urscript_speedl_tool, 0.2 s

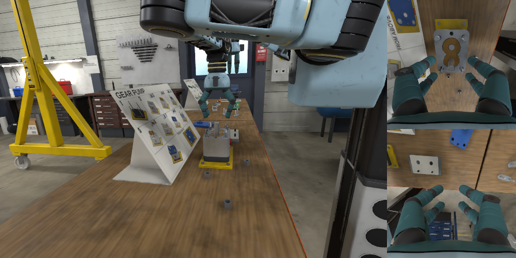R 207 -17 1022, 0 100 0, 14 0 99, 28, tips 19 -22 131, 19 22 131, -19 22 131, -19 -22 131. L 75 127 634, -1 100 0, 97 1 -23, 57, tips 18 37 131, 19 -36 131, -19 -37 131, -19 37 131. Base. Camera 294, -1 27 96, 100 5 0

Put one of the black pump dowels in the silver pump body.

speedl(in_tool([0.000, 0.000, 0.000, 0.00, 0.00, 0.00]), a=5) # right
rq_move(192) # right
set_thumb([0.000, 0.000, 0.000]) # right
set_index([0.000, 0.000, 0.000]) # right
set_middle([0.000, 0.000, 0.000]) # right
set_ring([0.000, 0.000, 0.000]) # right
speedl(in_tool([0.002, -0.003, -0.022, 0.00, 0.00, 0.00]), a=5) # left
rq_move(122) # left
set_thumb([0.000, 0.000, 0.000]) # left
set_index([0.000, 0.000, 0.000]) # left
set_middle([0.000, 0.000, 0.000]) # left
set_ring([0.000, 0.000, 0.000]) # left
set_base([0.000, 0.000, 0.00])
